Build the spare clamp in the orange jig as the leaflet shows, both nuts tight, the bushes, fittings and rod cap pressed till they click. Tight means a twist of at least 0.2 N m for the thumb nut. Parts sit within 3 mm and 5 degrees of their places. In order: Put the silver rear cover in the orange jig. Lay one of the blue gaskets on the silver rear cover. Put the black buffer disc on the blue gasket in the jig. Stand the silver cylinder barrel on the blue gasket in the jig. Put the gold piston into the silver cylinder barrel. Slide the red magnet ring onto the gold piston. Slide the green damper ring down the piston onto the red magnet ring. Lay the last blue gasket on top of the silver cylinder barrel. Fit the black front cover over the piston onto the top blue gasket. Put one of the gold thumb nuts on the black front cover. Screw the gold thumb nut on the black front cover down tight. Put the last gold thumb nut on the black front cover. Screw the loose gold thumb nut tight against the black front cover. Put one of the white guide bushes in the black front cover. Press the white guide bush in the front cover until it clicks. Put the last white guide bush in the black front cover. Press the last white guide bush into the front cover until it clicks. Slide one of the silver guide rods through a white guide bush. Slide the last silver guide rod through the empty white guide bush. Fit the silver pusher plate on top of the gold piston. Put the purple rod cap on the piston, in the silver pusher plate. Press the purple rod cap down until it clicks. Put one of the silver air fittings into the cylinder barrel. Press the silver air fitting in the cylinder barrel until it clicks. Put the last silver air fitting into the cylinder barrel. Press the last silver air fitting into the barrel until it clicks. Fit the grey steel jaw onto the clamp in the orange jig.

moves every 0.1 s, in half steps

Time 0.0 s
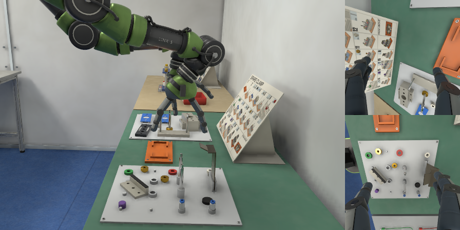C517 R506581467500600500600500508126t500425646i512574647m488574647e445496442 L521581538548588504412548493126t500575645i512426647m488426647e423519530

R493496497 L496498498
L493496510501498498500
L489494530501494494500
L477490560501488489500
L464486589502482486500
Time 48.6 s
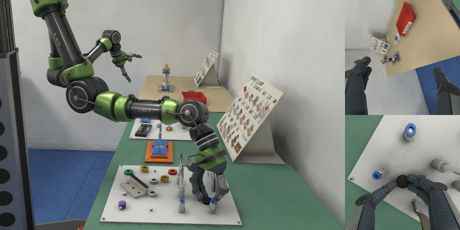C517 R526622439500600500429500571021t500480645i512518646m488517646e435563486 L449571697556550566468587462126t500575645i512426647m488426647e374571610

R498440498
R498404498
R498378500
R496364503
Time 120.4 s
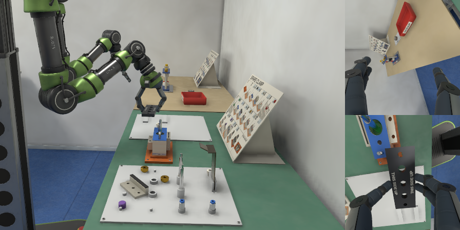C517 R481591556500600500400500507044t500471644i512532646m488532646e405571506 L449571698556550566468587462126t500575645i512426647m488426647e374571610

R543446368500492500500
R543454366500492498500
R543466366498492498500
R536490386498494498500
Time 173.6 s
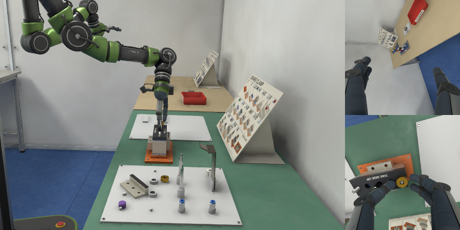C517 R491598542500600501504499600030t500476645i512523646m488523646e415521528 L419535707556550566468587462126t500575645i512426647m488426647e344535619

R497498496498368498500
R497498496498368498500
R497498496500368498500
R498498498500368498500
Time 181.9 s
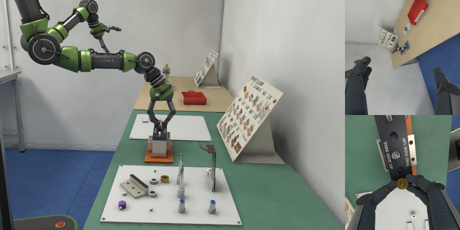C517 R491601542500600500400500509017t500481645i512515646m488514646e393532518 L419535707556550566468587462126t500575645i512426647m488426647e344535619

R498498500500608500500m500490496
R498496500500620498500t500514495i500488496m500489496
R498498500498626498500t500517493i500487495m500488495
R498498498498628498500t500519492i500486494m500486494
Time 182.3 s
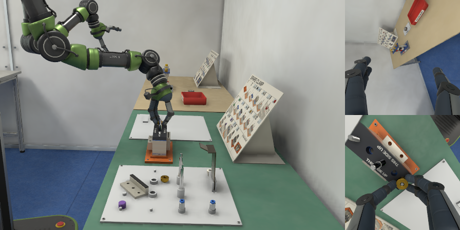C517 R491601542500600501428499570016t500481645i512514646m488513646e399529522 L419535706556550566468587462126t500575645i512426647m488426647e344535619

R498498498498628500500t500520491i500485494
R498496498498628500500
R498496500498626500500
R498496500498626500500
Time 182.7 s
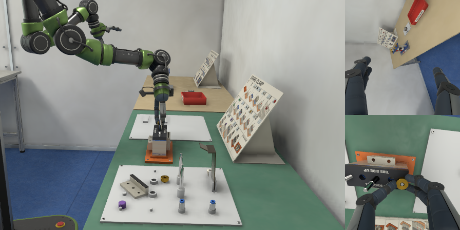C517 R491601542501600500491500600015t500481644i512514646m488513646e412523527 L419535706556550566468587462126t500575645i512426647m488426647e344535619

R498496500500626502500
R498496498500628502500
R498496498500624502500
R496496499500608502500
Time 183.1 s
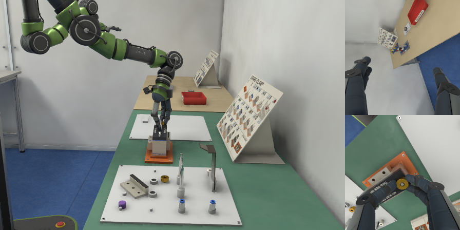C517 R491601542501600500558500582015t500481644i512514646m488513646e424515529 L419535706556550566468587462126t500575645i512426647m488426647e344535619

R496496501500584502500
R496496501500554502500
hold
hold
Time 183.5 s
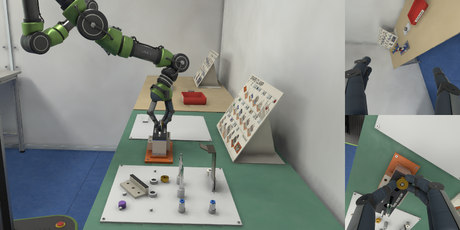C517 R491601542500600499584500555015t500481644i512514646m488513646e429511528 L419535706556550566468587462126t500575645i512426647m488426647e344535619

hold
hold
hold
R498498498502498500500t500510496i500492497m500492497
R498498498502494500500t500501500i500499500m500499500
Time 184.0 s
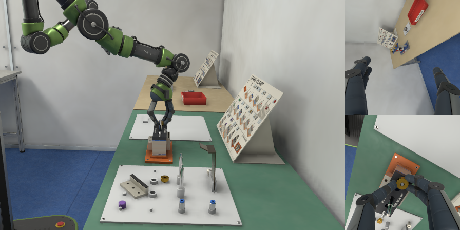C517 R491601542500600500584500554016t500481644i512514646m488514646e430511528 L419535706556550566468587462126t500575645i512426647m488426647e344535619

R496494499500484500500t500499500i500501500m500502500
R496490499500474500500t500498500i500503500m500503500
R496486499500462500500t500497500i500503500m500504500
R498484498500450500500t500496500i500503500
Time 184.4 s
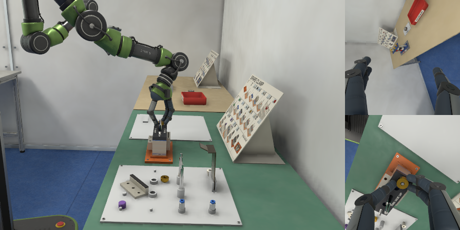C517 R491600542500600500577500564022t500478645i512517647m488517646e427512529 L419535707556550566468587462126t500575645i512426647m488426647e344535619

R498488498500426500500t500498500i500502500m500502500
R498494498500400500500i500505500m500505500
R498496498500382500500
R498498498500372498500
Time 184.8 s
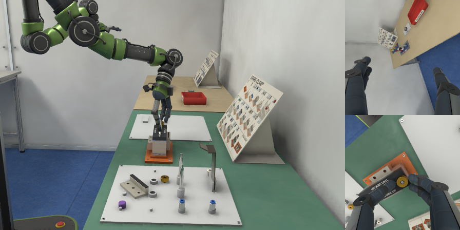C517 R491599542500600501538499592028t500476645i512521647m488521646e420518529 L419535707556550566468587462126t500575645i512426647m488426647e344535619

R496498499498370498500t500500501
R496498499498370498500
R496498499498368498500
R497498496498368498500
